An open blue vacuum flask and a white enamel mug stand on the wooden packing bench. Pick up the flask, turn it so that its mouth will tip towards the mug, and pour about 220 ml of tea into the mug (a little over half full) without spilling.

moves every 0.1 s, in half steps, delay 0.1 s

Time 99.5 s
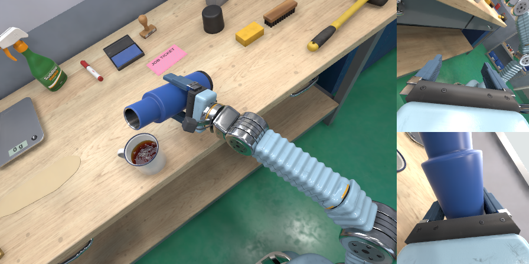C559 R457617348419500559530415543079e563647268 L427660231538536585588457479094e476650145

R527474505471498523500
R529476504470496521500
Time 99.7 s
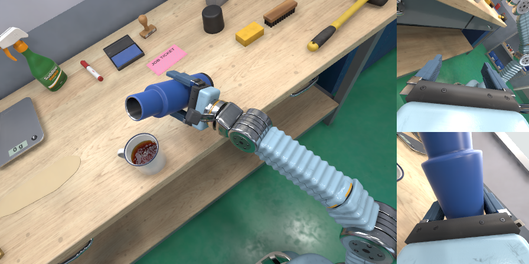C559 R459615349418500558536423552079e563647268 L427660231538536585588457479094e476650145

R529476506470496521500
R531476505470498521500
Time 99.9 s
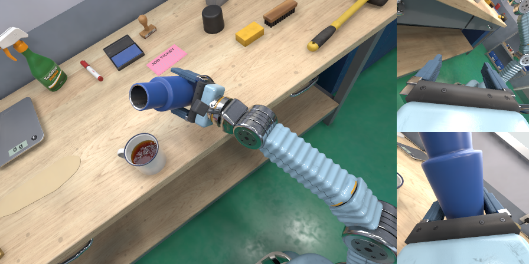C559 R462613349418500557541431560079e564647268 L427660231538536585588457479094e476650145

R531478505470498521500
R534480506470498521500
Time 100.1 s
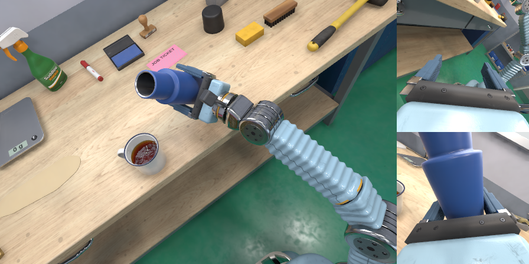C559 R464612350417500556545441567079e566647268 L427660231538536585588457479094e476650145

R534482506470496521500
R531484505469496519500
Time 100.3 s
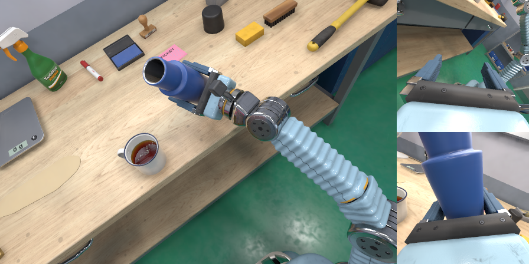C559 R468610351417500555549453573079e567647269 L427660231538536585588457479094e476650145

R531488505469498519500
R531490505469498519500
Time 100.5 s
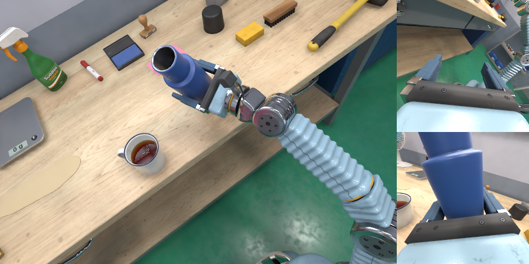C559 R471609351416500554550464579079e569647269 L427660231538536585588457479094e476650145

R530494503467498520500
R529494504469498519500
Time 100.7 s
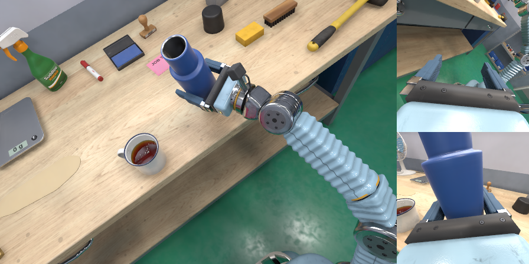C559 R473609352415500553552477582079e570647269 L427660231538536585588457479094e476650145

R524496504473498517500
R517500503477498513500
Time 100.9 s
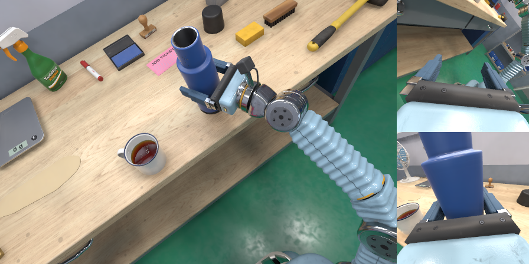C559 R476609352415500553553490584079e572647269 L427660231538536585588457479094e476650145

R509514500486498509500
R506528499
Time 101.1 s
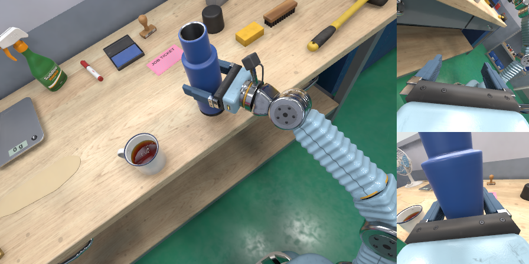C559 R477610353415500552552498585079e573647268 L427660231538536585588457479094e476650145

R504530498
R502522499499500498500
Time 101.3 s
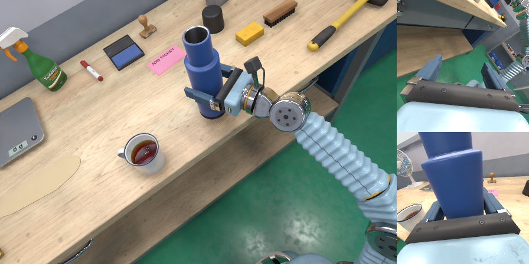C559 R477613353415500552552499585079e575647268 L427660231538536585588457479094e476650145

R501514497
R502510499
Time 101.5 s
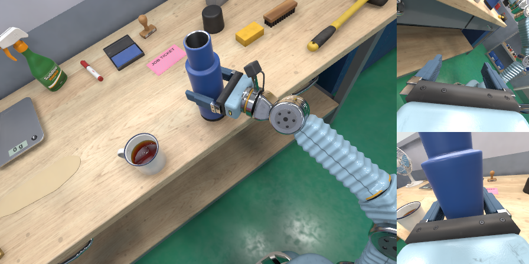C559 R477615352415500552552500585079e577647267 L427660231538536585588457479094e476650145

hold
hold
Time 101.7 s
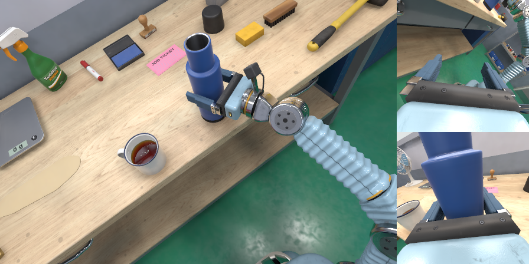C559 R477617353415500552552499585079e578647267 L427660231538536585588457479094e476650145

hold
R502498499
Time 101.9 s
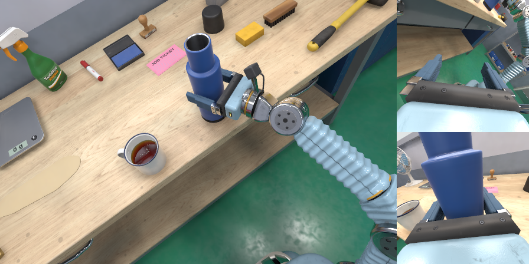C559 R477617353415500552552499585079e578647267 L427660231538536585588457479094e476649145

R502500499
hold
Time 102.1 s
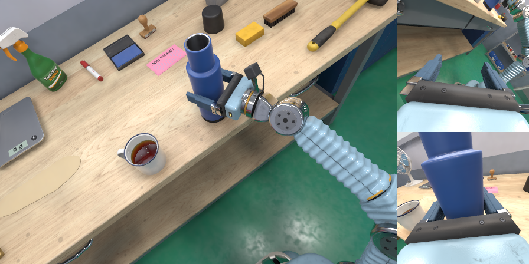C559 R478617353415500552552500585079e578647267 L427660231538536585588457479094e476649145

R501500497500500500500
hold
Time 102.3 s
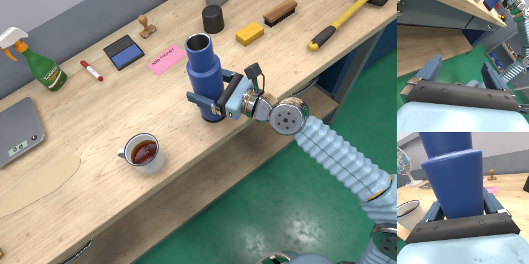C559 R478617353415500552552500585079e578646267 L427660231538536585588457479094e476649145

hold
hold
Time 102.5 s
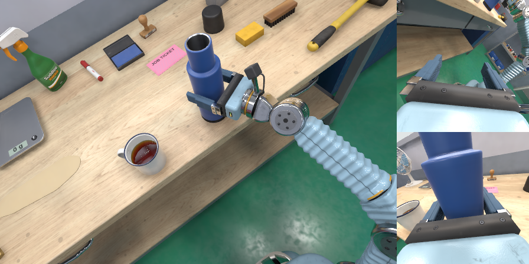C559 R478617353415500552552500585079e578646267 L427660231538536585588457479094e476649145

R502496499
hold
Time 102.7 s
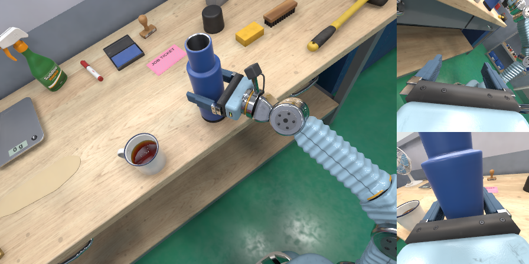C559 R478617353415500552552500585079e578646267 L427660231538536585588457479094e476649145

hold
hold
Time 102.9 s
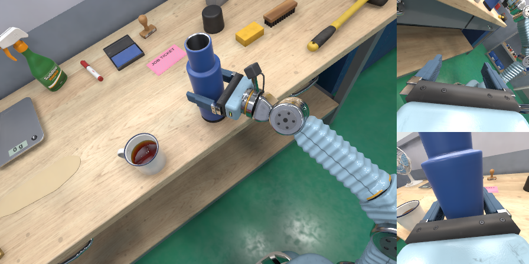C559 R478617353415500552552500585079e578647267 L427660231538536585588457479094e476650145

hold
hold
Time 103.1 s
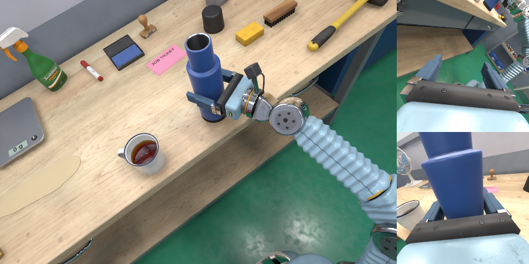C559 R478617353415500552552500585079e578647267 L427660231538536585588457479094e476650145

hold
hold
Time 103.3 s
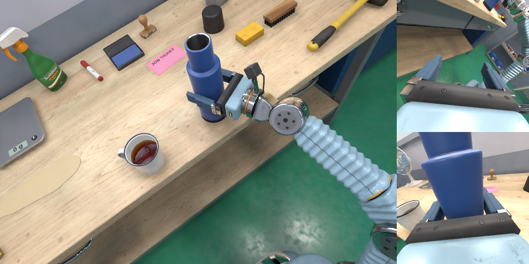C559 R478617353415500552552500585079e578647267 L427660231538536585588457479094e476650145

R502496499500500500516
hold
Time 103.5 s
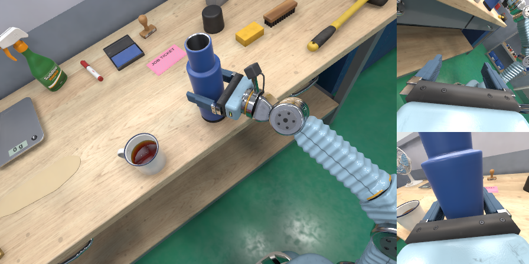C559 R478617353415500552552500585079e578647267 L427660231538536585588457479094e476650145

hold
hold
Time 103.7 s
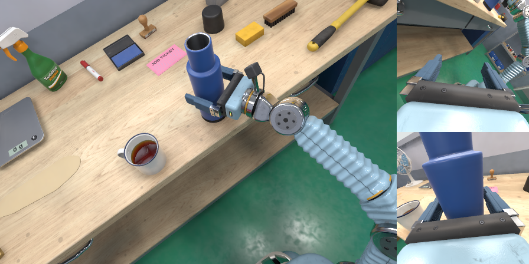C559 R478617353415500552552500585094e578647267 L427660231538536585588457479094e476649145

R504498498
R514498491
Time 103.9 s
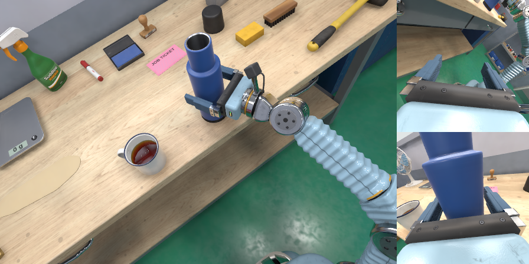C559 R478617353415500552552500585094e578647267 L427660231538536585588457479094e476649145

R529498482
R548496470
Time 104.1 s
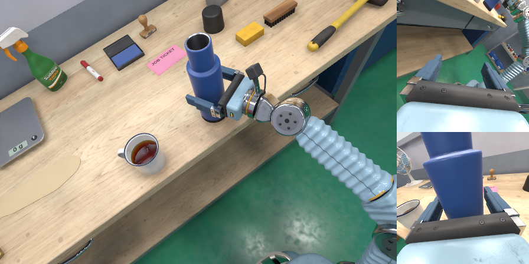C559 R479617352415501552552500585094e578646267 L427660231538536585588457479094e476649145

R560494462
R571492459
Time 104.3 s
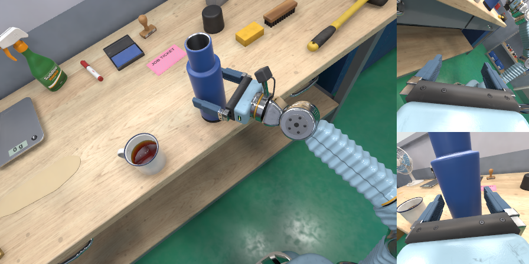C559 R484617349415500552552500585094e583646264 L427660231538536585588457479094e476649145

R576490455
R578490454
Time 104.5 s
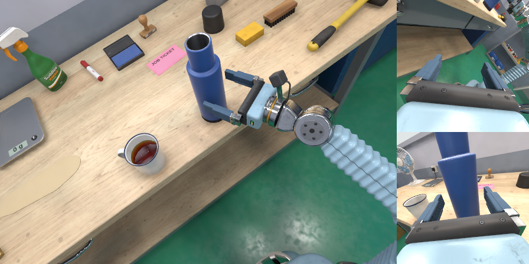C559 R491616345415500552552500585094e590646261 L427660231538536585588457479094e476649145

R572490456
R561492464
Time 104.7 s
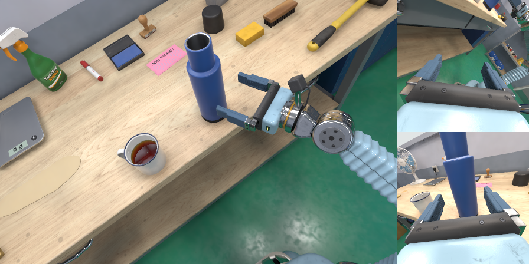C559 R498616340415500552552500585094e597647257 L427660231538536585588457479094e476649145

R548494470
R531496481
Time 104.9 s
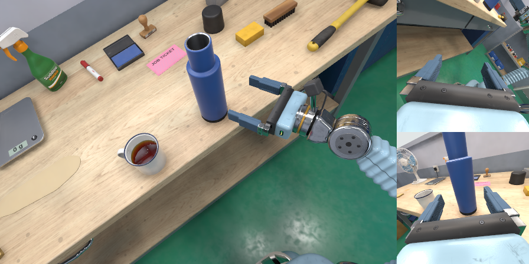C559 R504615337415500552552500585094e602648253 L427660231538536585588457479094e476649145

hold
hold
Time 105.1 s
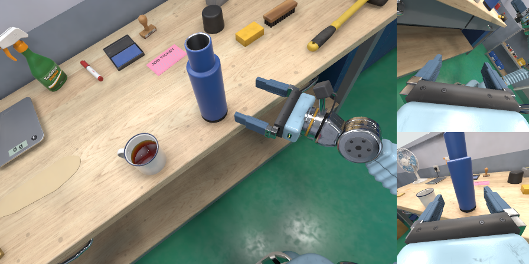C559 R506615335415500552552500585094e605648251 L427660231538536585588457479094e476649145

R500496500
hold
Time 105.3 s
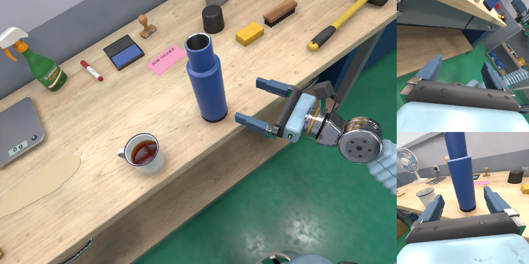C559 R506615335415500552552500585094e605648251 L427660231538536585588457479094e476649145

hold
hold
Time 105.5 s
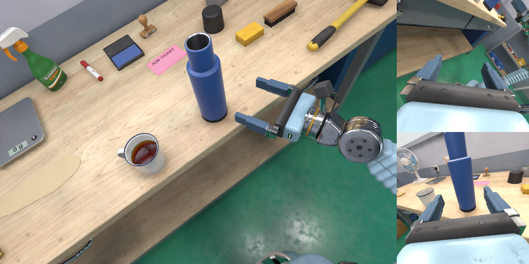C559 R506615335415500552552500585094e605648251 L427660231538536585588457479094e476649145

hold
hold
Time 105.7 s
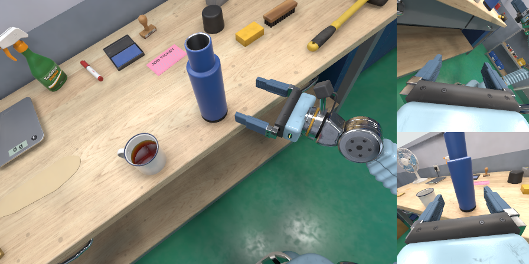C559 R506615335415500552552500585094e605648251 L427660231538536585588457479094e476649145

hold
hold
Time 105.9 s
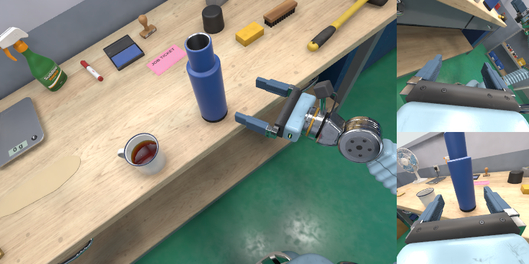C559 R506615335415500552552500585094e605648251 L427660231538536585588457479094e476649145

hold
hold
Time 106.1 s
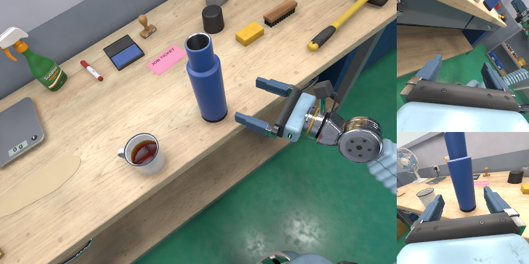C559 R506615335415500552552500585094e605648251 L427660231538536585588457479094e476649145

hold
hold
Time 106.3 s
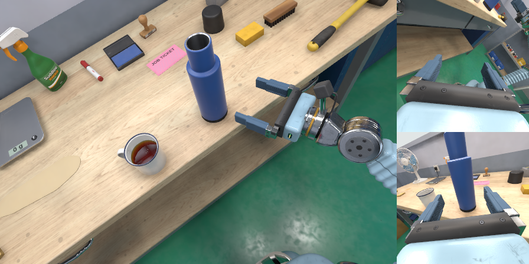C559 R506615335415500552552500585094e605648251 L427660231538536585588457479094e476649145

hold
hold
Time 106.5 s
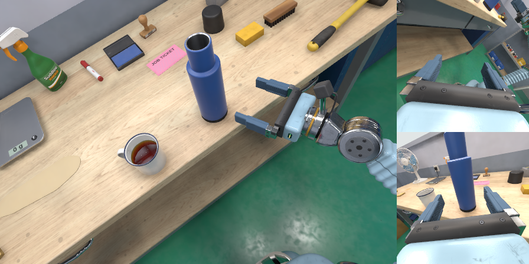C559 R506615335415500552552500585094e605648251 L427660231538536585588457479094e476649145

done
